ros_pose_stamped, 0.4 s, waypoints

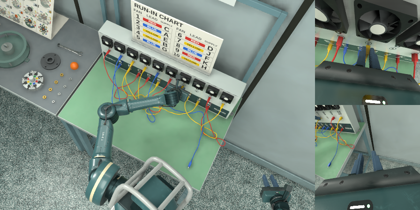R 419 -407 210, 75 39 -53, 46 -89 0, 24. L 669 138 154, 70 0 -71, 0 -100 0, 11. Base. Camera -105 -54 1593, 40 16 -90, 46 -89 4
right_pose: {position: {x: 0.4189, y: -0.4073, z: 0.2100}, orientation: {x: -0.850, y: -0.204, z: -0.471, w: 0.116}}
right_gripper: {position: 0.0237}
left_pose: {position: {x: 0.6693, y: 0.1377, z: 0.1543}, orientation: {x: -0.925, y: -0.002, z: -0.380, w: 0.001}}
left_gripper: {position: 0.0107}
base: {forward: 0.0000, left: 0.0000, turn_left: 0.000}

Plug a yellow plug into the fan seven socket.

right_pose: {position: {x: 0.4190, y: -0.4073, z: 0.2099}, orientation: {x: -0.850, y: -0.204, z: -0.471, w: 0.116}}
right_gripper: {position: 0.0243}
left_pose: {position: {x: 0.6829, y: 0.1372, z: 0.1550}, orientation: {x: -0.925, y: -0.001, z: -0.381, w: -0.001}}
left_gripper: {position: 0.0000}
base: {forward: -0.0002, left: 0.0000, turn_left: 0.000}
